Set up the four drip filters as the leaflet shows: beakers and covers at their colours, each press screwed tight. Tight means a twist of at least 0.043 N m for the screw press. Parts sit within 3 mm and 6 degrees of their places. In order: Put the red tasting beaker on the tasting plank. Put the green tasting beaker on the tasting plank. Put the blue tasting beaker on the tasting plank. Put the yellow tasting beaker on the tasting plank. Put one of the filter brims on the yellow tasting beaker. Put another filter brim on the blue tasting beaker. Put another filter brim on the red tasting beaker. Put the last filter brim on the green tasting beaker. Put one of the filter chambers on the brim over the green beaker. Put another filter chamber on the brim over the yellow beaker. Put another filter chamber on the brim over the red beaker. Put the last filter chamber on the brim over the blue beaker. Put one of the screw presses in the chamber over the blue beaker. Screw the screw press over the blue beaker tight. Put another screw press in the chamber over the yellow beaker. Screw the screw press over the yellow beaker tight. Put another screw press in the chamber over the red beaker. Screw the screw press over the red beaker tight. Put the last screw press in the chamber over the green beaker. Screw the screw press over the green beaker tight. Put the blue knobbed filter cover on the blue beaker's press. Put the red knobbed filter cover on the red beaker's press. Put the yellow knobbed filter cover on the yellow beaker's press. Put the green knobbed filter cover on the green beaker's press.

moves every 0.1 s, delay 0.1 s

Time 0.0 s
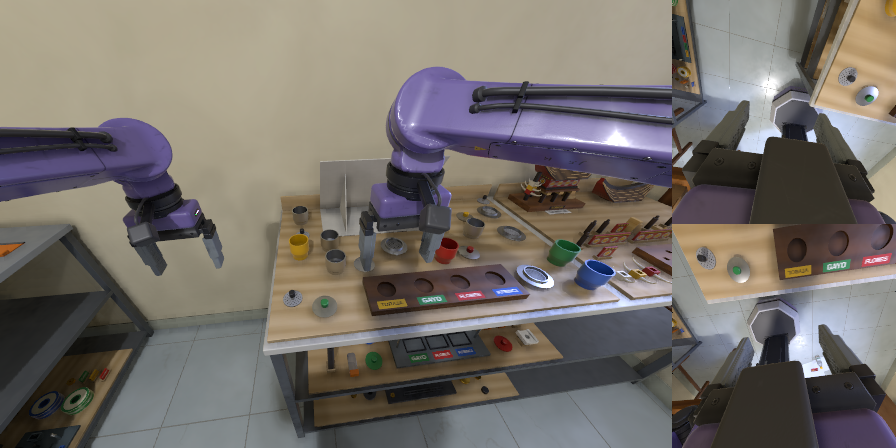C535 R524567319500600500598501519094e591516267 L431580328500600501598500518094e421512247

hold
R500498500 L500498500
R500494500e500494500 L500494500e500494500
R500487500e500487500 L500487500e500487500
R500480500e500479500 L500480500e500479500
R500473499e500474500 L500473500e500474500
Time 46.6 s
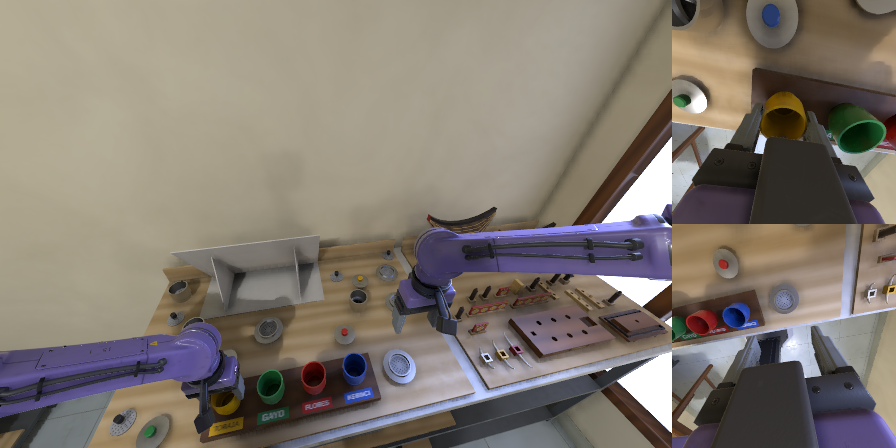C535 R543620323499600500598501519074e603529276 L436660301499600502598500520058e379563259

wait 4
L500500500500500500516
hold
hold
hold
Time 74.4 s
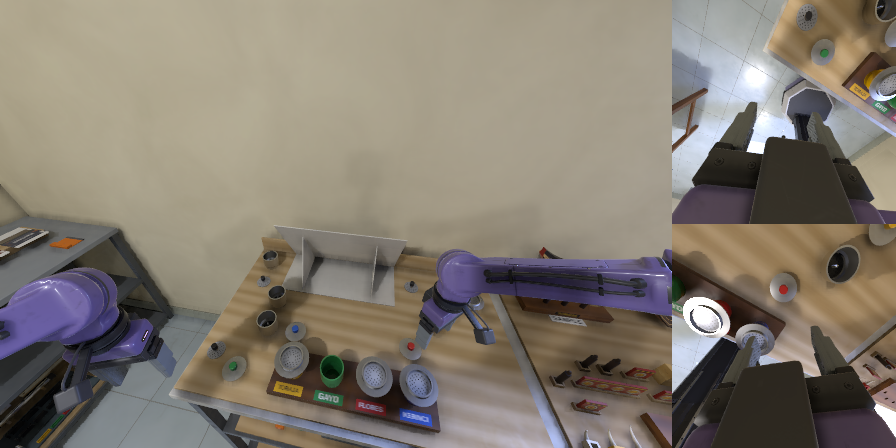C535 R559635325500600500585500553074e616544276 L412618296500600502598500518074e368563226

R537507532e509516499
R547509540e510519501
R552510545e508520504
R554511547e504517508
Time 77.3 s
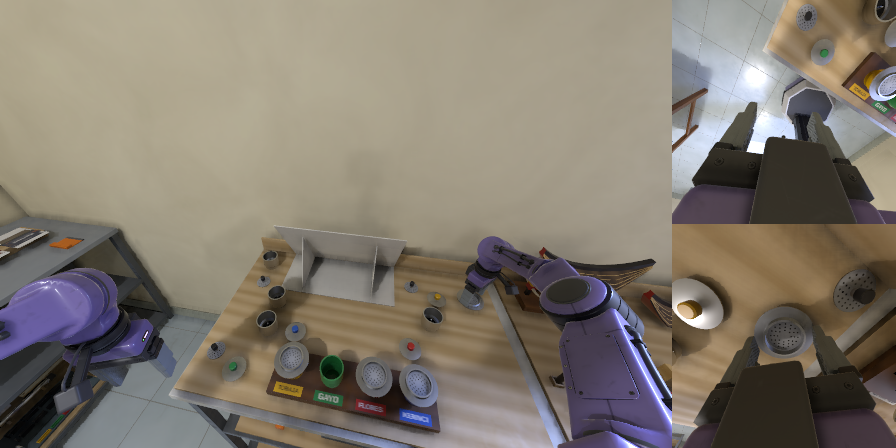C535 R619671378500600499585500553078e600581305 L412618296500600502598500518074e368563225

hold
hold
R500502500500499500500
hold
hold
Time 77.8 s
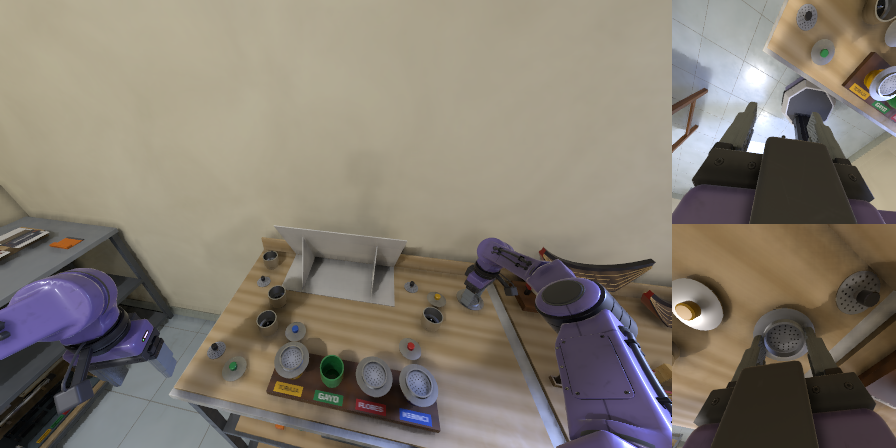C535 R619672378499600500584501554057e599583306 L412618296500600502598500518074e368563226

hold
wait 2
R499487500
R497472499
R489454495e520459484
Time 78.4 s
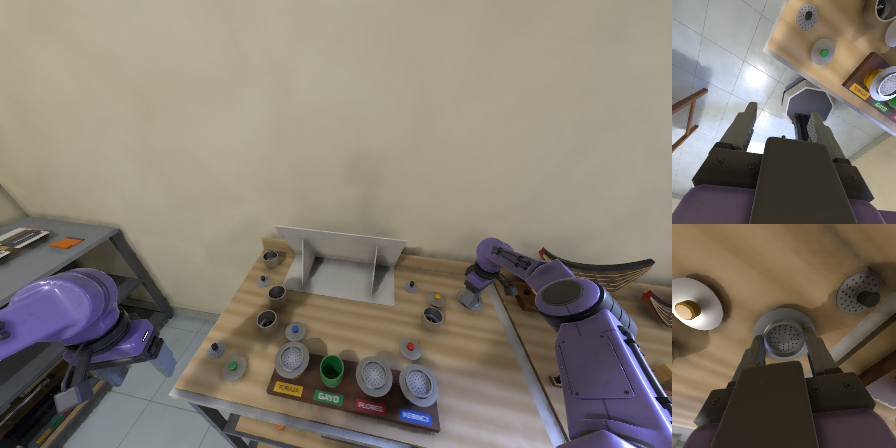C535 R619671378500600499584501555057e600582305 L412618296500600502598500518074e368563226

R477446488e524454480
R462449480
R450459474
R440471470
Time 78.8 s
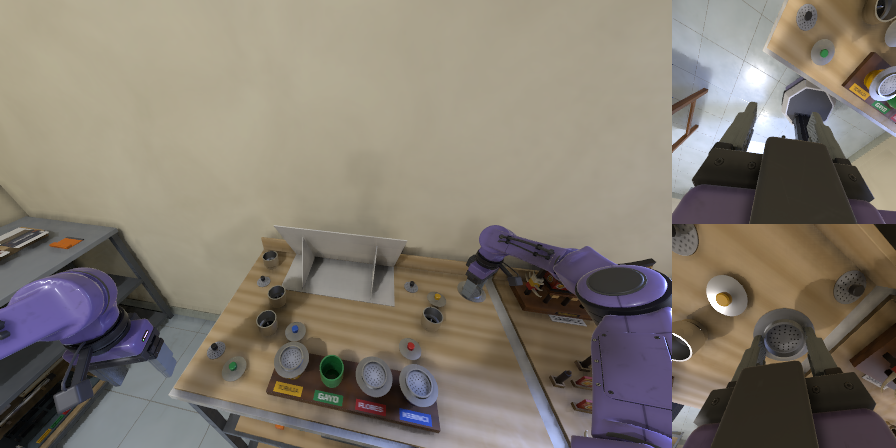C535 R613656376500600500584500554057e606568300 L412618296500600501598500518074e368563226

R435481467
R432488464e504474486
R431493463e500478490
R431495462e496480494
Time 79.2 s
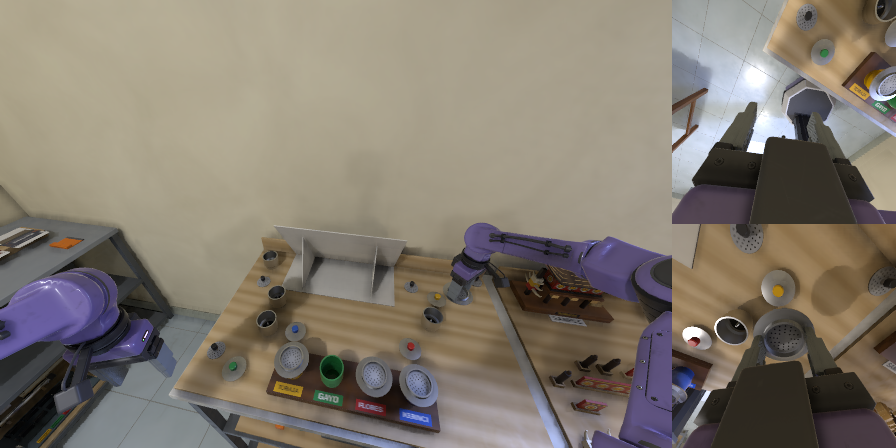C535 R594649366500600500584500554057e610557293 L412618296500600501598500518074e368563226

R432495463
R432495464
R432495465e480478506
R432496465e476479509
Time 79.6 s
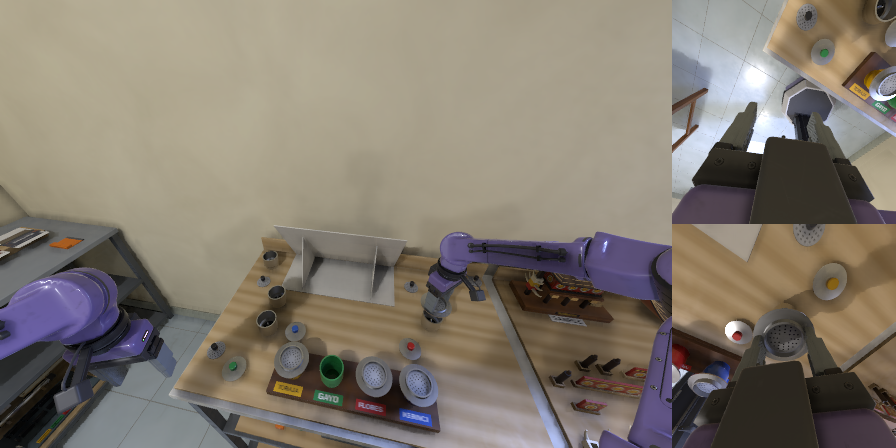C535 R572647354500600500584500554057e608550292 L412618296500600501598500518074e368563226

R432497465e472481511
R432498465e468481513
R433497465e464482513
R433497466e460483513
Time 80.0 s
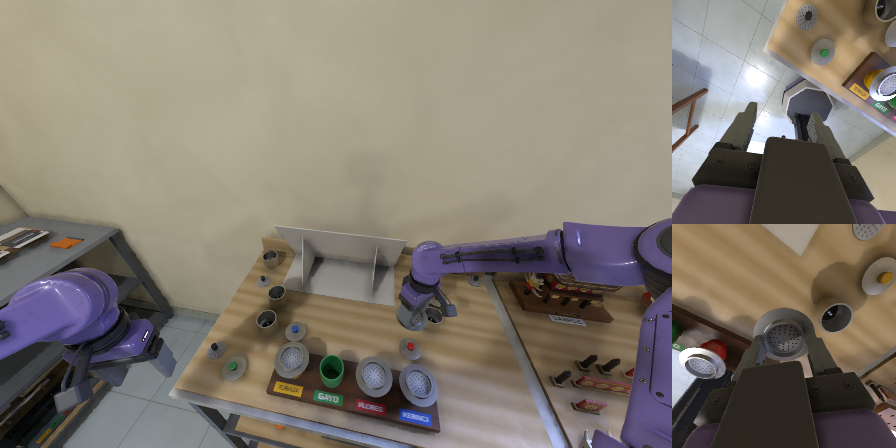C535 R551646344500600500584500554057e599543295 L412618296500600501598500518074e368563226

R434498466e457484513
R434498465e453486512
R434498464e451487511
R433499463e447489509
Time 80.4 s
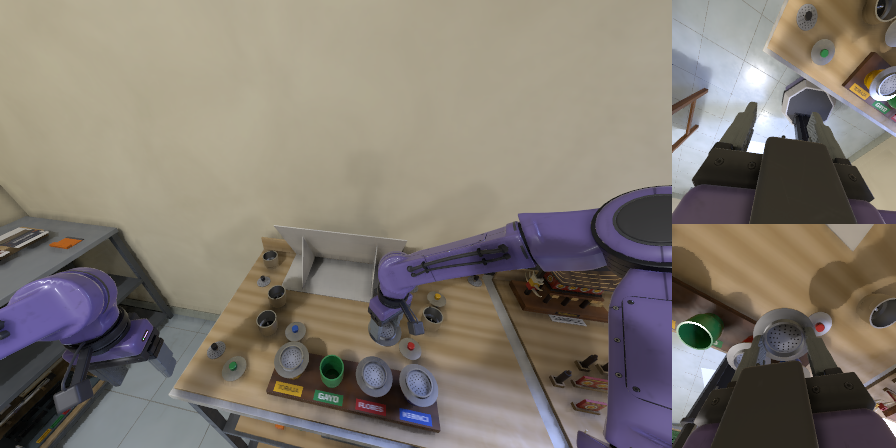C535 R530645333500600500584500554057e586538299 L412618296500600502598500518074e368563226

R433501463e445492508
R437505465e445496507
R444509469e449501506
R458513477e459505506
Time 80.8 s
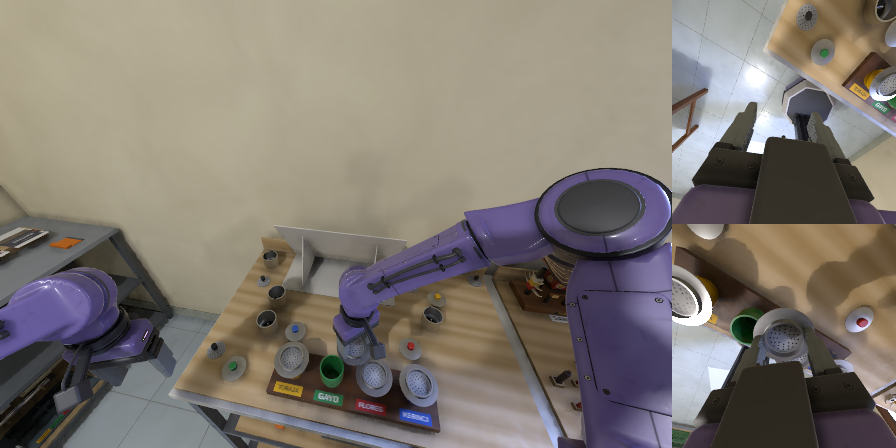C535 R509645322500600500584500554057e568534302 L412618296500600501598500518074e368563226

R472515486e471507505
R486512493
hold
hold
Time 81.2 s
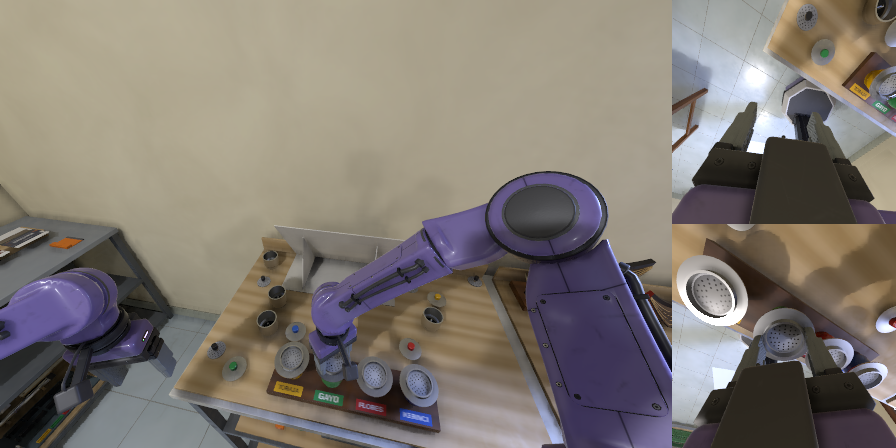C535 R498649315500600499584500554057e557536303 L412618296500600501598500518074e369563226

hold
hold
R500501500
R499503499
R499505499
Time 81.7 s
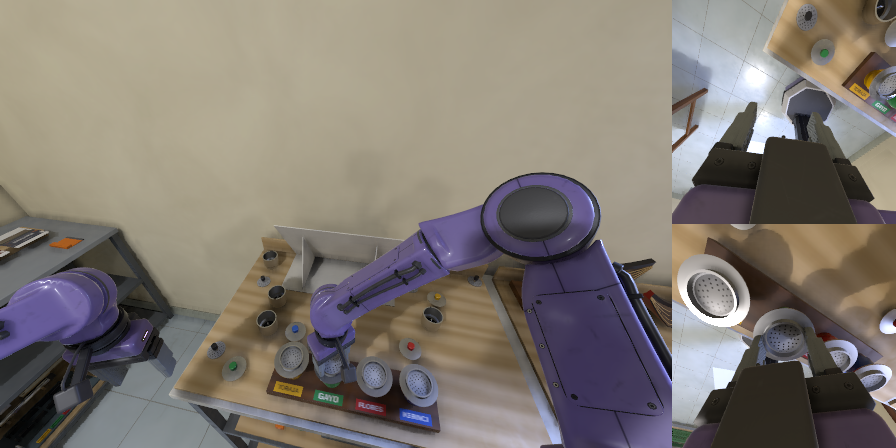C535 R497650315499600499584501554057e557536303 L412618296500600502598500518074e368563226

R500507499
R500507500
R500508500
R500507500
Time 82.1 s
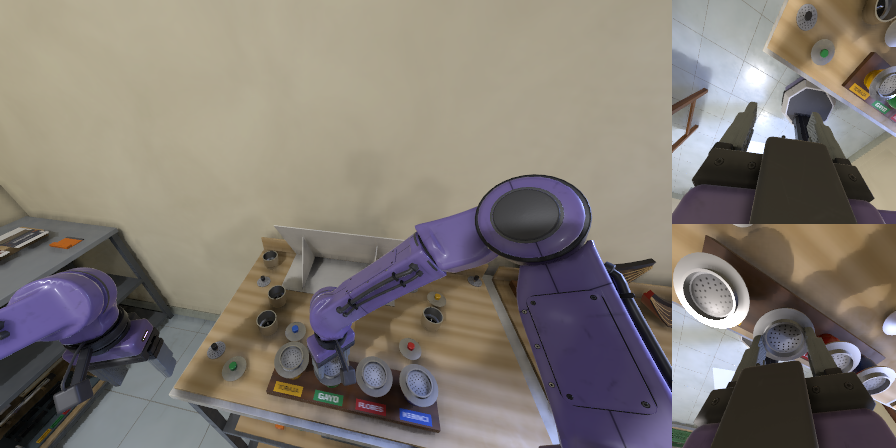C535 R497652315499600499584501554057e555537304 L412618296500600502598500518074e368563226

R501506500
R501504500
hold
hold
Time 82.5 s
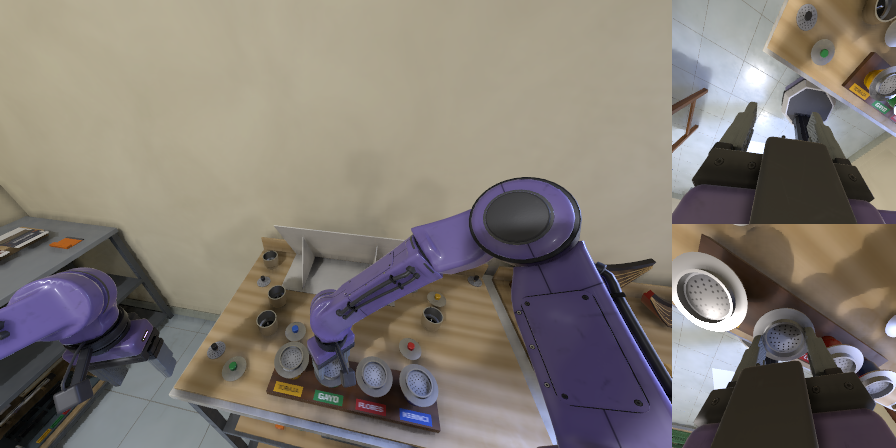C535 R497654315500600499584501554057e554538304 L412618296500600502598500518074e368563226

hold
R500500500
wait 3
R500500500500500500517
hold
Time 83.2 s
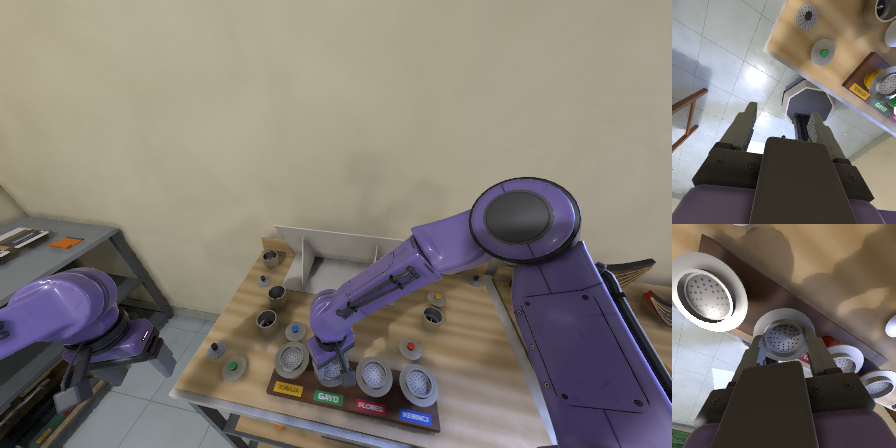C535 R497654315499600499584501554057e554538304 L412618296500600502598500518074e368563226

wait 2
R500499500
R500490500
R502478501
R516471507
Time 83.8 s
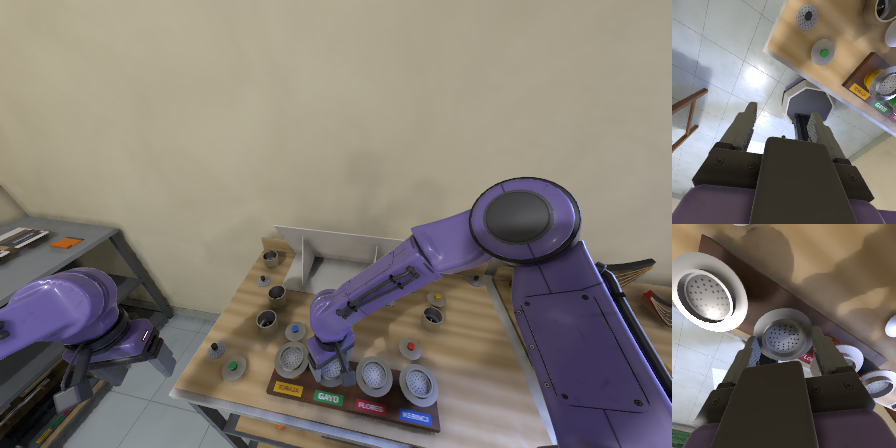C535 R497653315500600499584501554074e554538304 L412618296500600502598500518074e368563226

R534472517e542488491
R550482524e552495493
R558491529500500500504e555502495
R563499531e554507494
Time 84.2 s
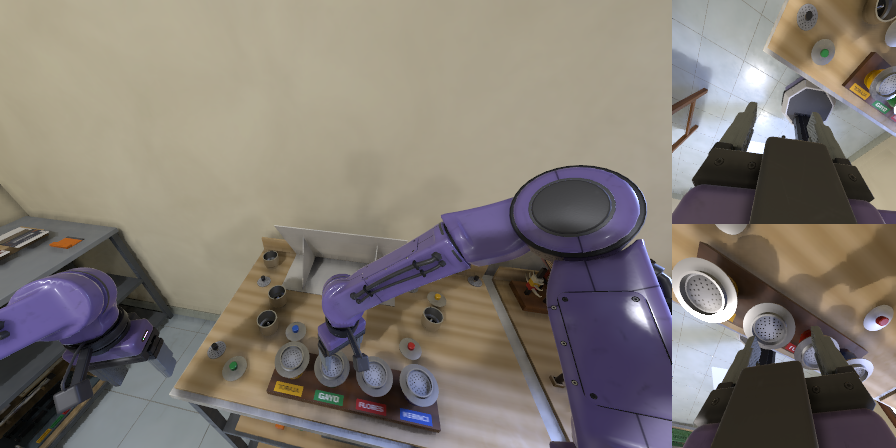C535 R505645319499600500584501554074e566534302 L412618296500600502598500518074e369563226

R564502533e552510493
R565503534e550513491
R565503534e548514490
R566504534e545516489
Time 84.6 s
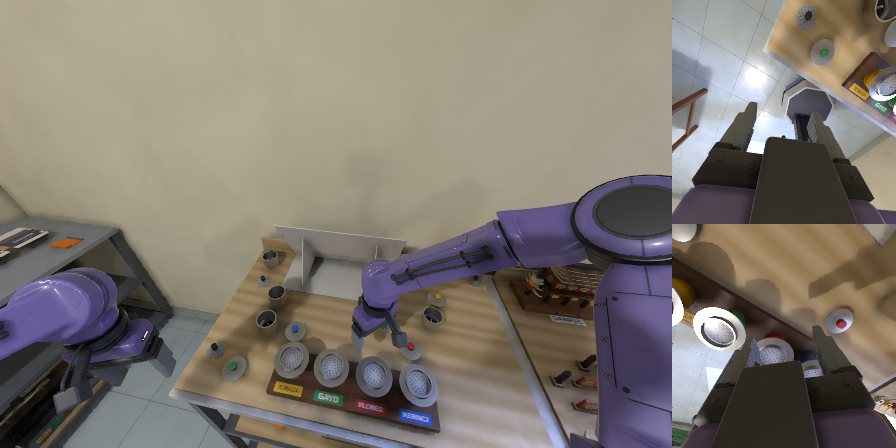C535 R525644329499600500584501555078e583536299 L412618296500600502598500518074e368563226

R567504533e542517488
R566505534e538518488
R565506533e533519489
R564509533e528521491
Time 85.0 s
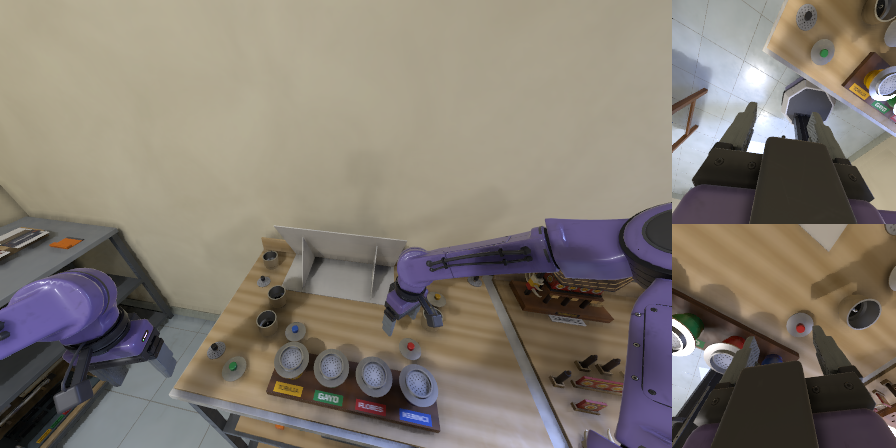C535 R546646340499600499584501555078e597542295 L412618296500600502598500518074e368563225

R564512532e524522493
R558516530e519523497
R551520526e513522501
R537522519e506519505
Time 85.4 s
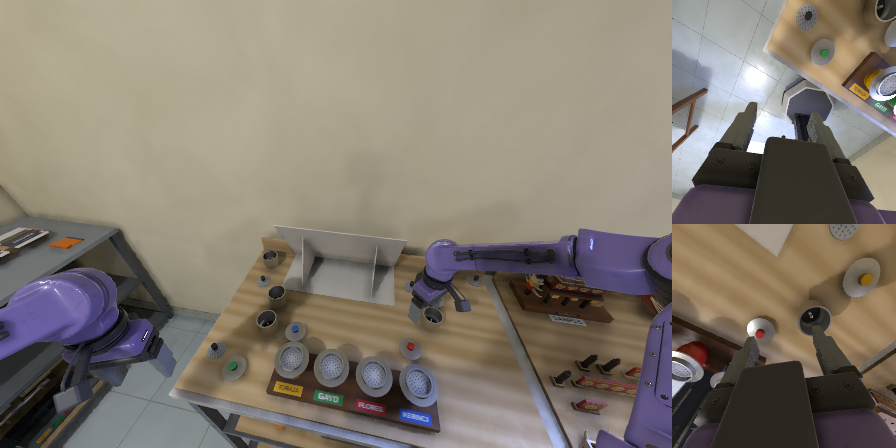C535 R566649350499600499584501554078e606549293 L412618296500600502598500518074e368563226

R523521512e502515506
R511515507
R504508503
hold
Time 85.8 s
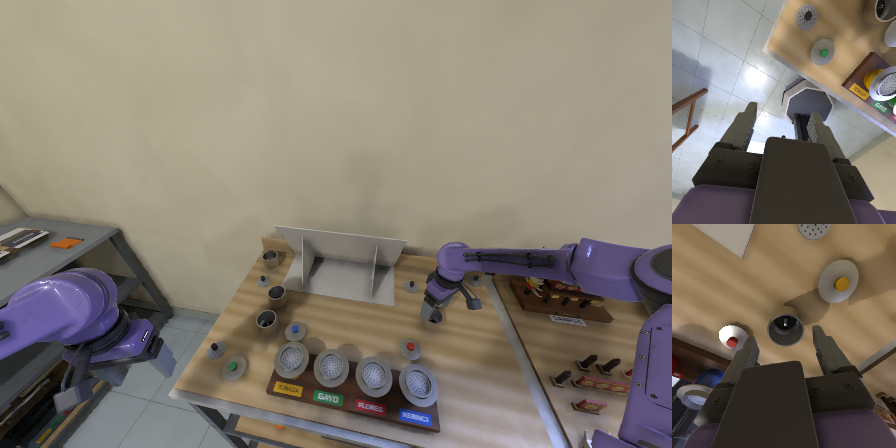C535 R575656355499600499584501555078e607554294 L412618296500600502598500518074e368563225

hold
hold
R500511499
R500522499500500499500
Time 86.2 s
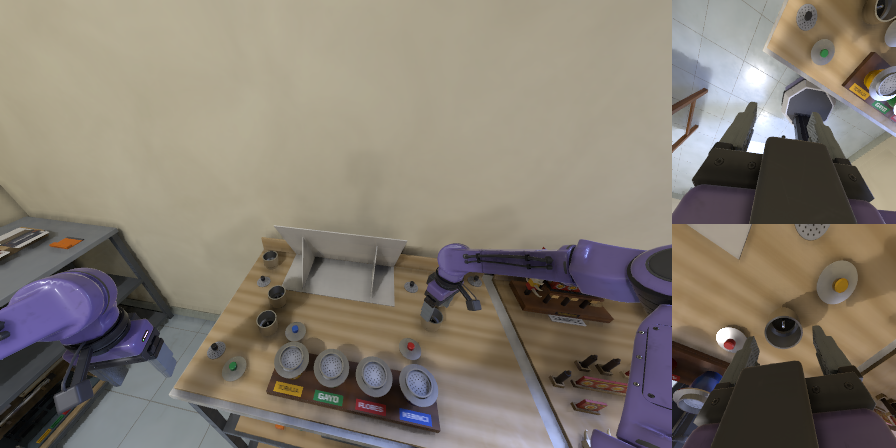C535 R575656356499600500584501554078e607555295 L412618296500600502598500518074e368563226

R499530498
R499530500
R499522500
R499514499500500500468
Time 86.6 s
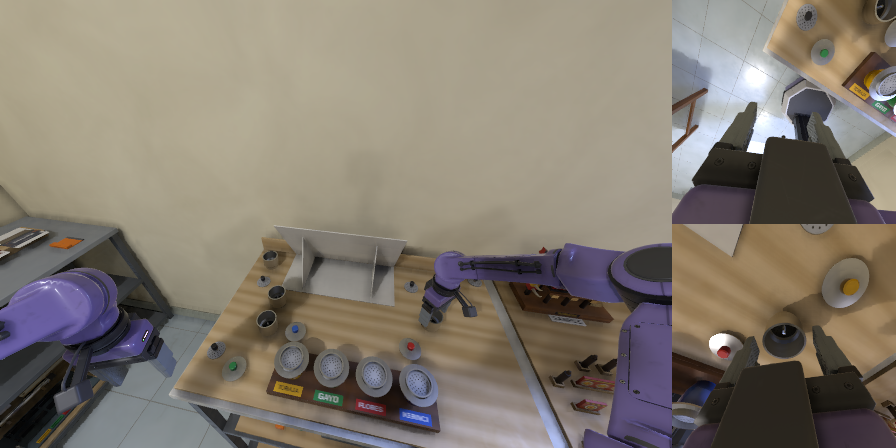C535 R575664355500600499584500554078e605557298 L412618296500600502598500518074e368563226

R500506499500499500500
hold
hold
R500502500500499500500
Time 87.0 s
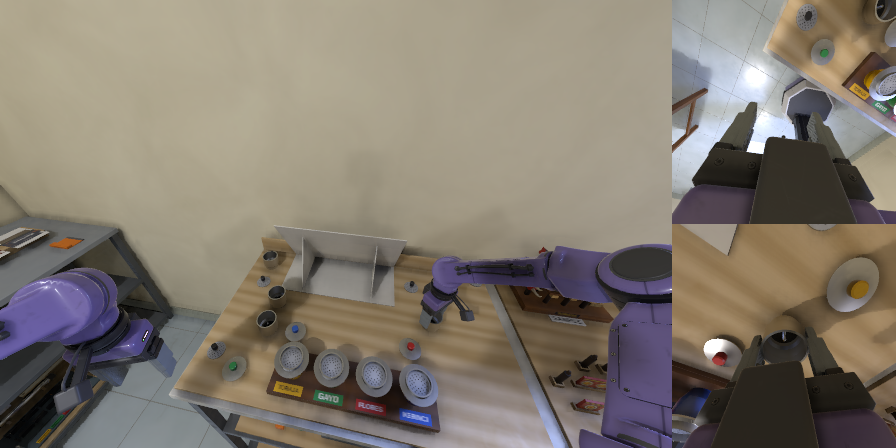C535 R575667356500600500584500555059e604559299 L412618296500600502598500518074e368563226

hold
hold
R500488499e506496493
R498472497
R488455493
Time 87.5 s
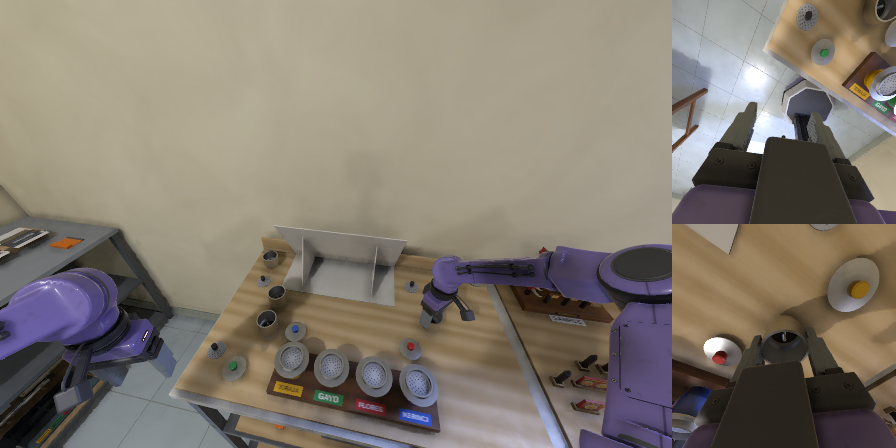C535 R575666355500600500583500556059e604559299 L412618296500600501598500518074e368563226

R474447486
R459451478e496469488
R448460473
R442472470
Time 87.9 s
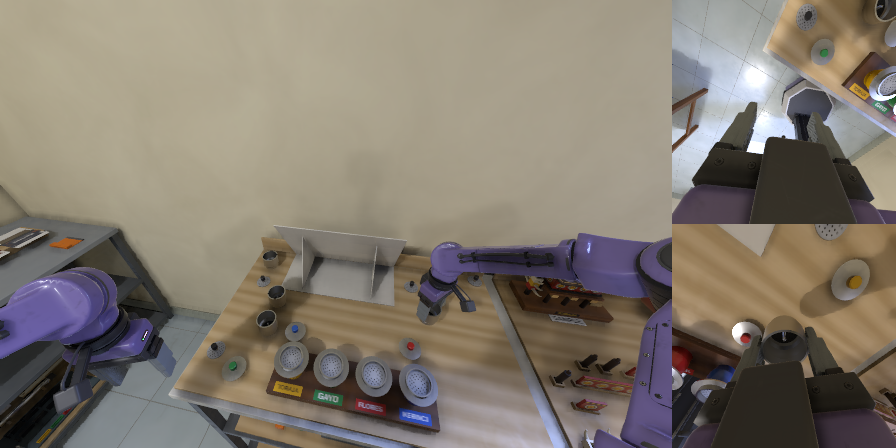C535 R567651351500600500583500556059e606550294 L412618296500600502598500518074e368563226

R439480469
R436485468e470477507
R434487466e467479509
R432488465e463481509
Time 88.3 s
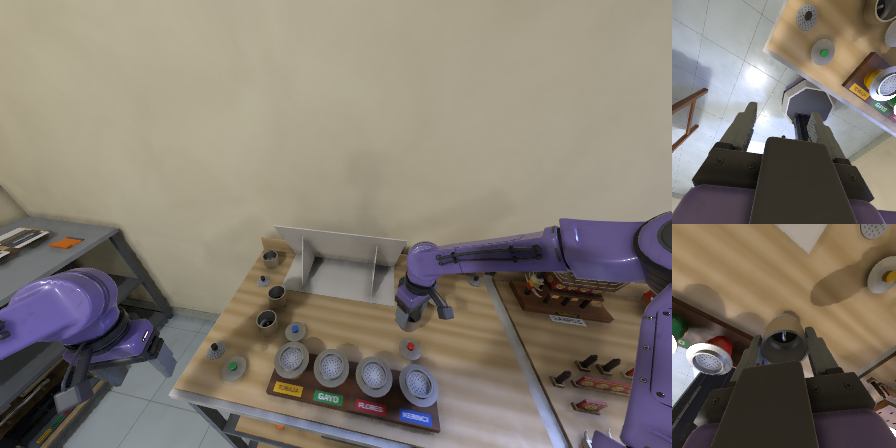C535 R548644341501600500583499556059e598542294 L412618296500600501598500518074e368563226

R432488465e458481509
R433490465e455482508
R434491466e453484507
R434494466e450487507
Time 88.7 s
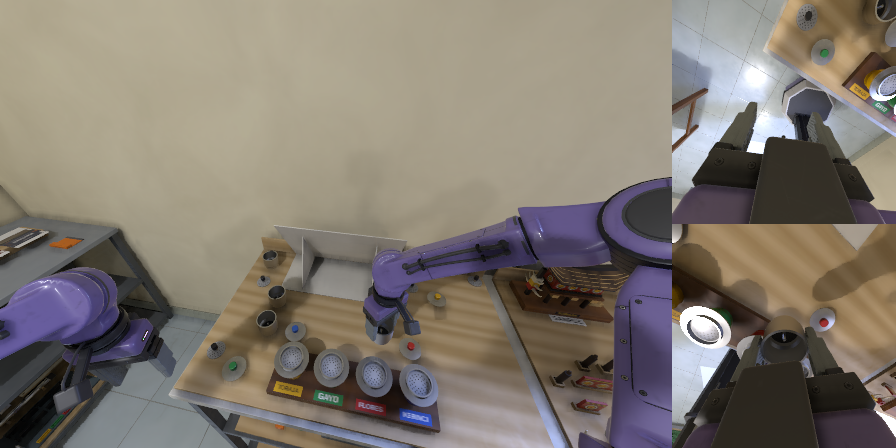C535 R526640330501600500583499556059e586535297 L412618296500600501598500518074e368563226

R434497466e448491507
R437501468e449495506
R444505471
R458509478
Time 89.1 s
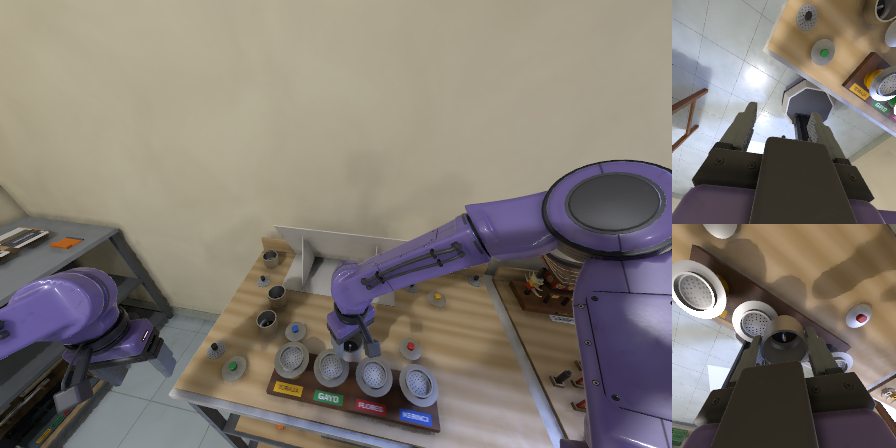C535 R506640320501600500583499556059e569532299 L412618296500600502598500518074e368563226

R473511485
R487510492
hold
hold
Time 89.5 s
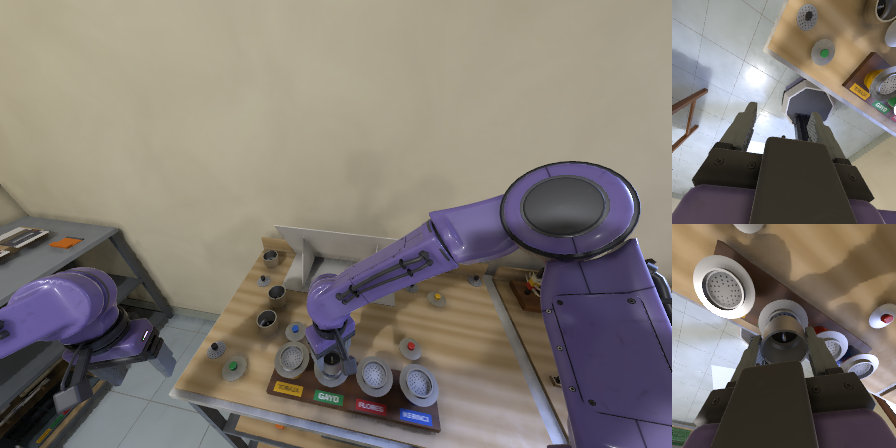C535 R497643315501600500583500556059e558532300 L412618296500600502598500518074e369563226

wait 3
R500500500
R500502501
R500504501
R500506501
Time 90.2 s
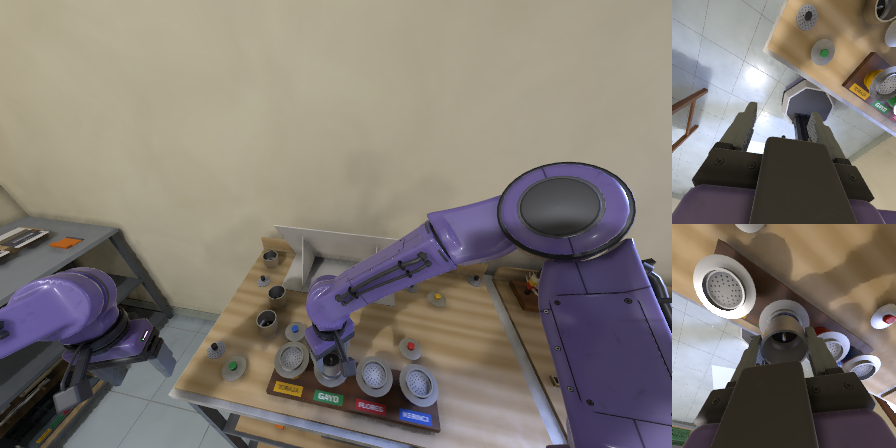C535 R497643315500600500583500556059e558532300 L412618296500600502598500518074e368563226

R500507500
R500507500
R500507500
R500507500
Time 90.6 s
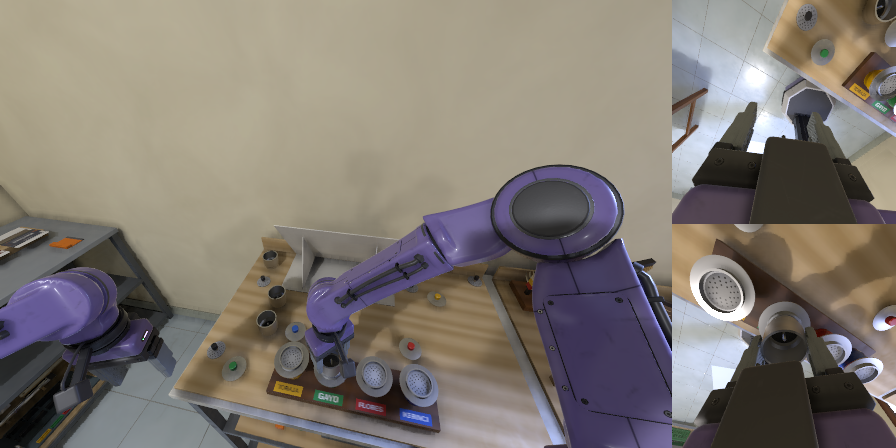C535 R497645315500600499583500556059e557533301 L412618296500600502598500518074e368563226

R500508500
hold
R501500501500500499500
hold
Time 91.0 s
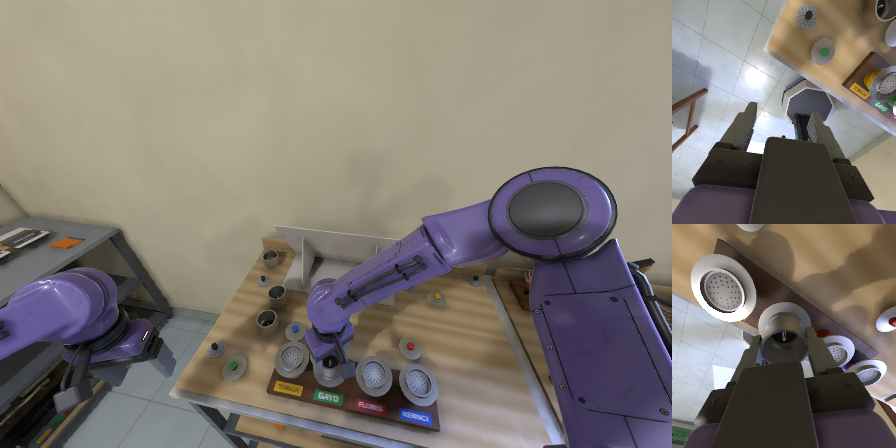C535 R497647315500600499583501556059e556534302 L412618296500600502598500518074e368563226

hold
hold
hold
hold
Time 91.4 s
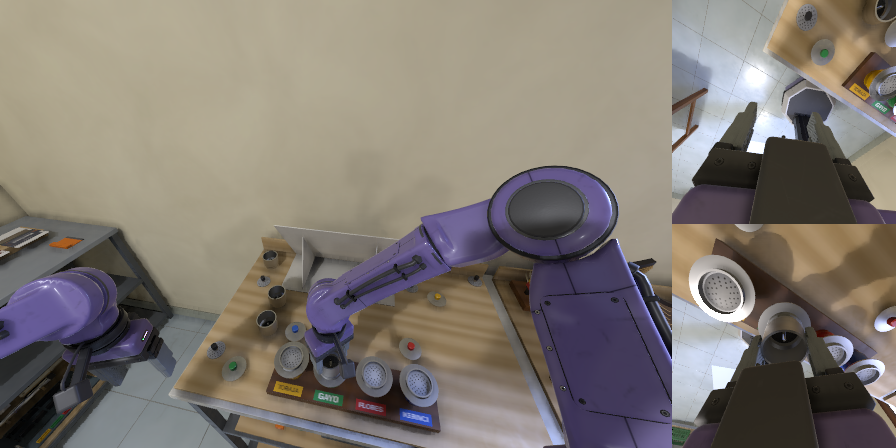C535 R497646315500600499583500556059e556534301 L412618296500600502598500518074e368563226

R501499501500504500500
R502497501500511500500
R502497500501515500500
R501500500
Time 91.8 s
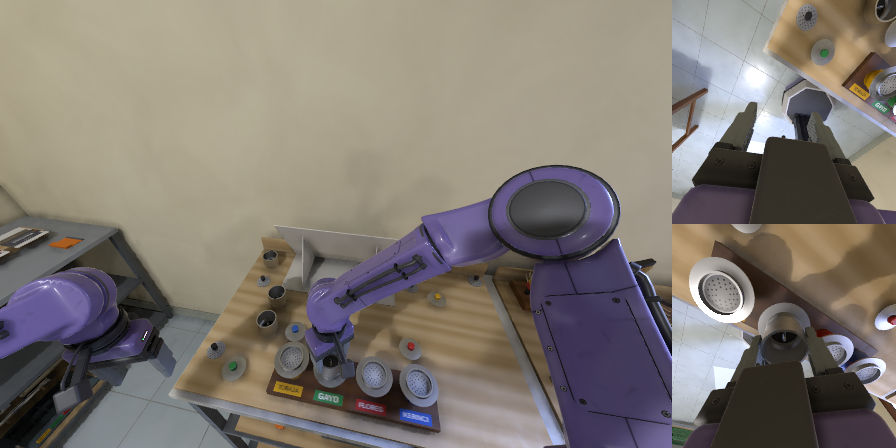C535 R497645315500600499585500553059e556533301 L412618296500600501598500518074e368563225

R500504499
R500507500500502500500
R500507500
hold
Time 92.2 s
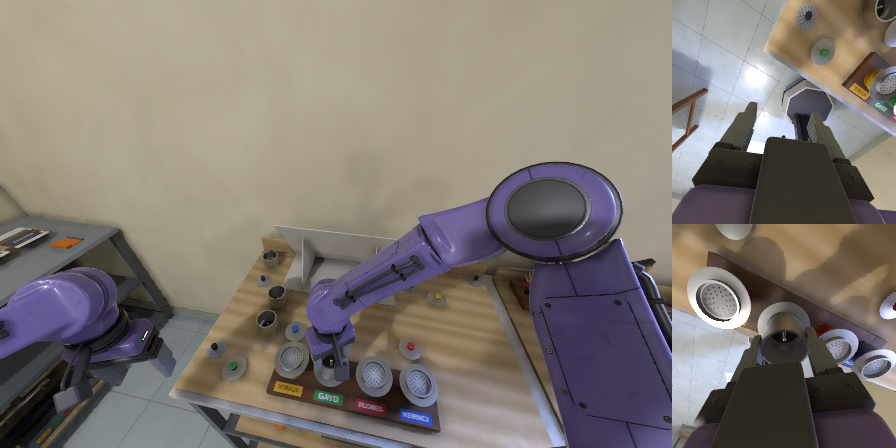C535 R497646315500600500590500544059e554532300 L412618296500600502598500518074e368563226

hold
hold
R501502500500500500515 L508504512500502500504
L516509525500504500500
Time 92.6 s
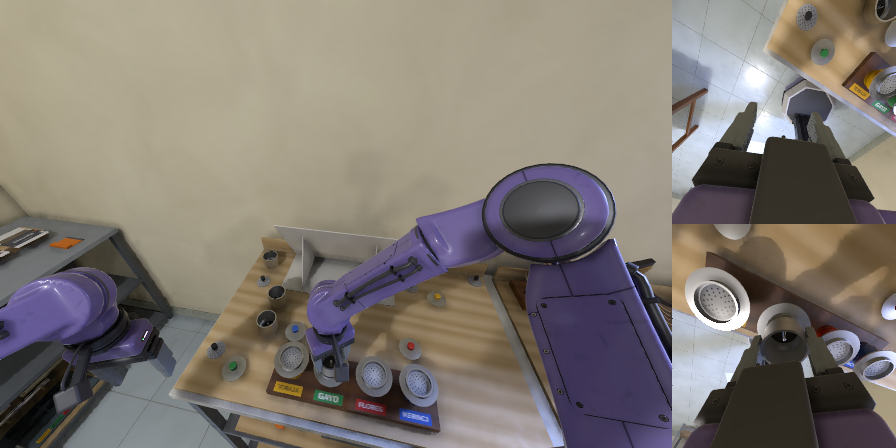C535 R497647315500600500590500544059e554532300 L412618296500600502598500518074e368563226

L526515541500506500500
R501498501 L532519552500508500500
R501486500 L537521559500509500500e531477571
R502471500 L538522562501510500500e535488572
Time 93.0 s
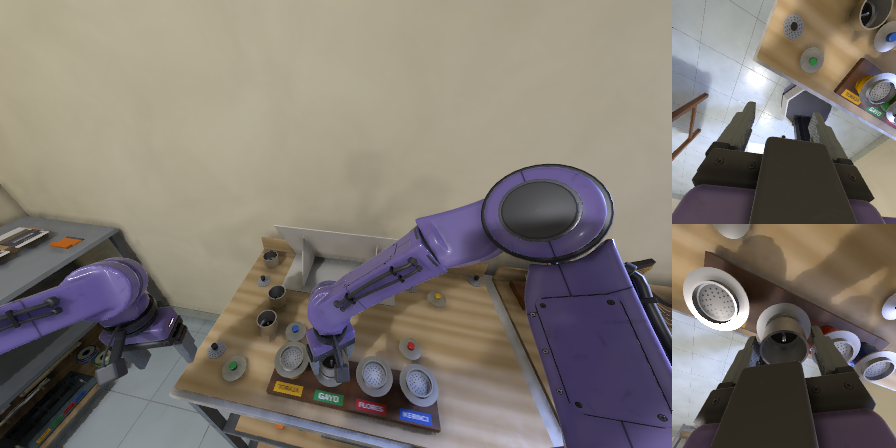C535 R497647315500600500590500544074e554532300 L418622306499600501599500513078e373554239

R506454500500502500500e527481485 L539522562501510499500e537498568
R513444501500505500500e536478479 L539522561501510499500e539505564
R529444504500507500500 L539524560501509499500
R545452507500509500500 L539528559501509499500
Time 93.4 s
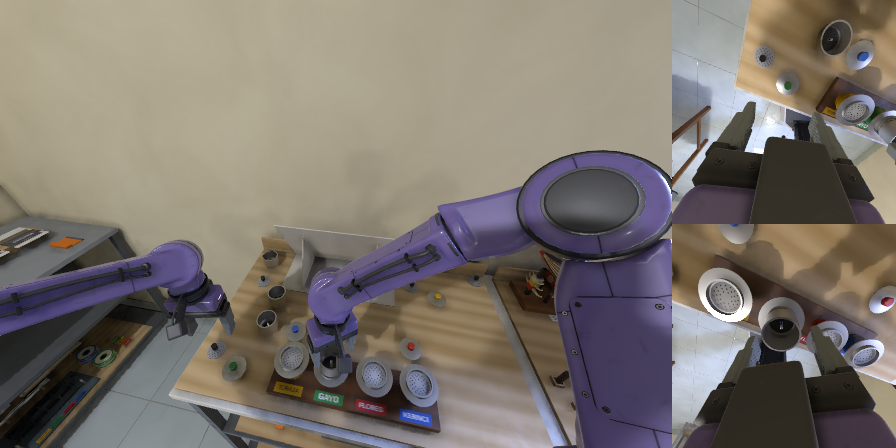C535 R499636315500600500591500542074e561527296 L430629326499600500600501502078e385551261

R559466510499509500500 L537535557502509499500
R567478510499510500500e560496474 L534542553502510499500
R571487510499510499500e560502474 L527548543502509500500
R571491509499510499500e558506472 L520549533501508500500
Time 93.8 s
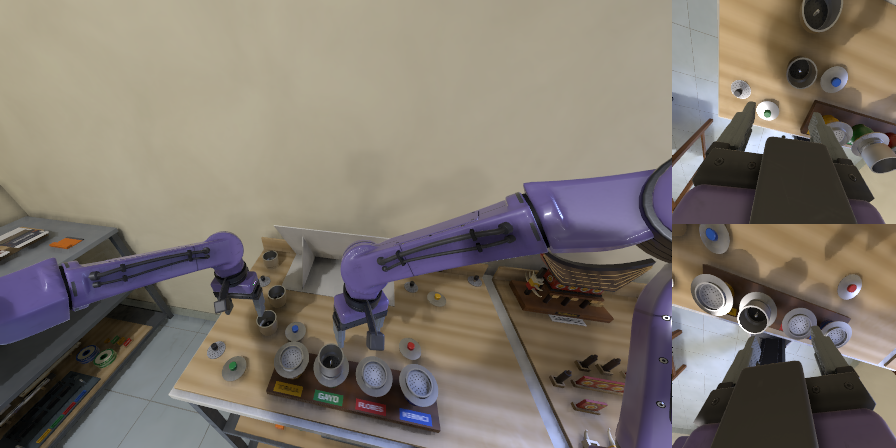C535 R514623318499600500594501533074e578522287 L441639344500600500600500492078e399557279

R566494507500509499500e551508471 L512543520501506500500
R559494505500508499500e544509472 L505533511501505500500
R546496504500507499500 L501520505
R533497503
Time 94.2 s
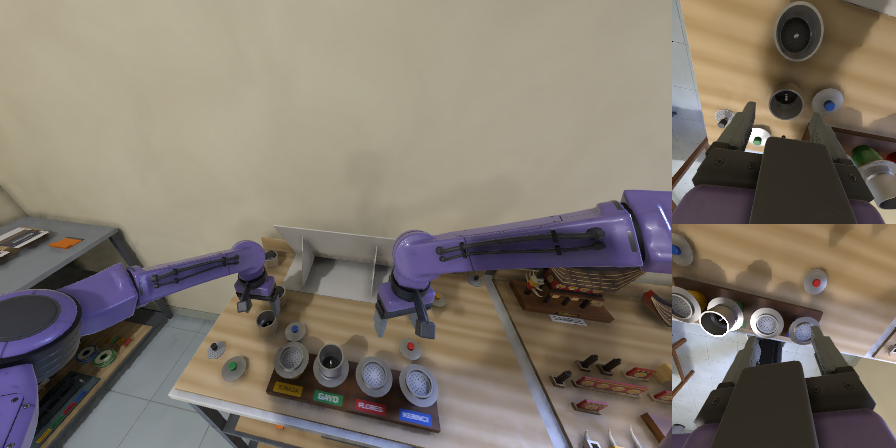C535 R535620321499600500597501523074e596525278 L446653352500600500599500485078e407568286

R519498502500503499500
hold
hold
hold
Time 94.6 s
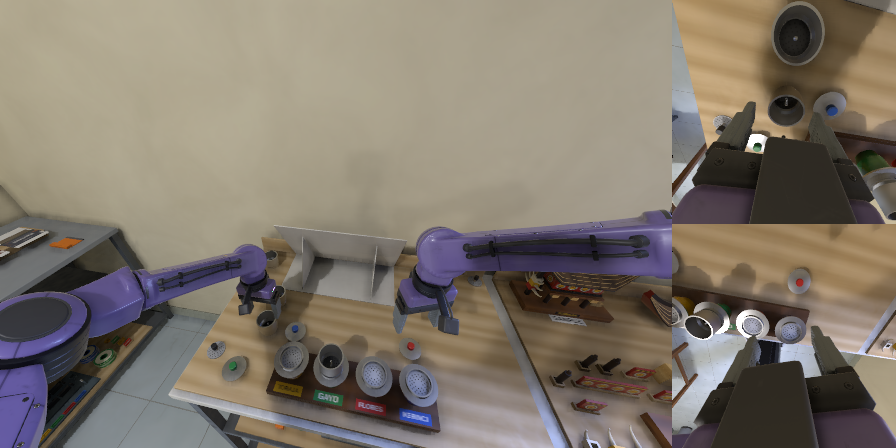C535 R544619322499600500598501519074e602526274 L446655353500600501599500483078e408569287

hold
L502511498
L504522496
L504530495e502516502
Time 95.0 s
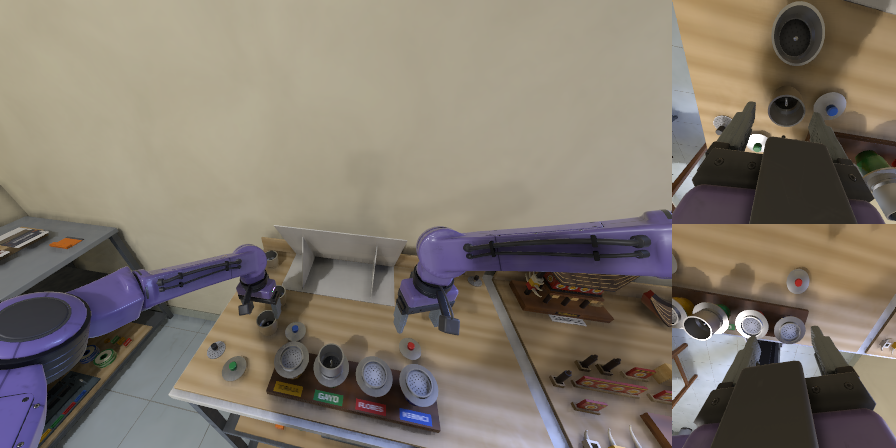C535 R544619322500600500598500519074e602526274 L446656353500600501599500483078e408569287

L503530496e502517502
L501523498501500499500
R500500500 L500514499501500499468
L500506500501499500500
